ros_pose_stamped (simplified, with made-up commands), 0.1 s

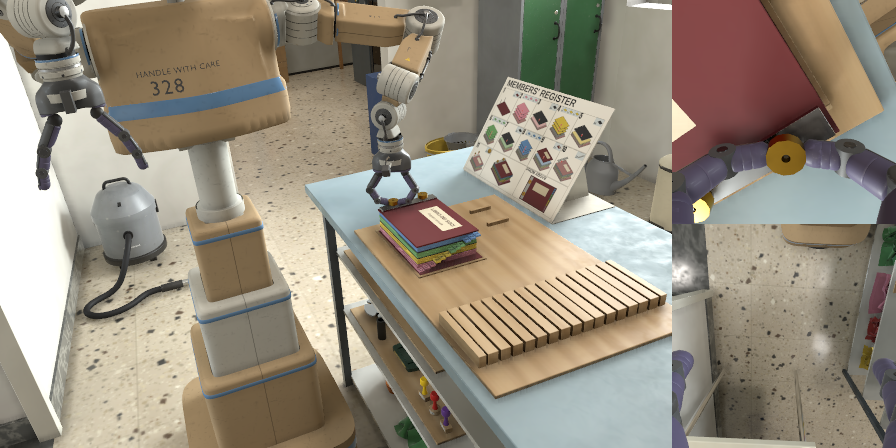R 471 -217 394, 0 0 -100, 0 100 0, 126, tips 0 -74 146, 0 74 147. L 247 395 81, 0 0 -100, -53 -85 0, 18, tips 0 19 130, 0 -16 130. Base. Camera 1374 -109 679, -85 26 -46, 34 93 -10
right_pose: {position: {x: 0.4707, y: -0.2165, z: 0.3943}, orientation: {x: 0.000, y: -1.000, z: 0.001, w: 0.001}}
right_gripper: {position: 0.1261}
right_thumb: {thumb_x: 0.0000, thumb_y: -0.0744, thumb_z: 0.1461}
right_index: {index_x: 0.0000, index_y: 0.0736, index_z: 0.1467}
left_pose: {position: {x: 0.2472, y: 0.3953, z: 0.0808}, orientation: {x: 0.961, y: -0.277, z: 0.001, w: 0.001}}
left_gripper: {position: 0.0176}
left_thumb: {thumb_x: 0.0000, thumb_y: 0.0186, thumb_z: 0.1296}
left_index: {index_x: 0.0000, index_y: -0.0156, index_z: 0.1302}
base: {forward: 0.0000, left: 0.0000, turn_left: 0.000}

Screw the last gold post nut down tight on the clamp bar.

right_pose: {position: {x: 0.4705, y: -0.2166, z: 0.3945}, orientation: {x: 0.000, y: -1.000, z: 0.001, w: 0.000}}
left_pose: {position: {x: 0.2464, y: 0.3955, z: 0.0793}, orientation: {x: 0.963, y: -0.269, z: 0.001, w: 0.002}}
left_gripper: {position: 0.0030}
left_thumb: {thumb_x: 0.0000, thumb_y: 0.0116, thumb_z: 0.1256}
left_index: {index_x: 0.0000, index_y: -0.0046, index_z: 0.1252}
base: {forward: -0.0002, left: 0.0000, turn_left: 0.000}
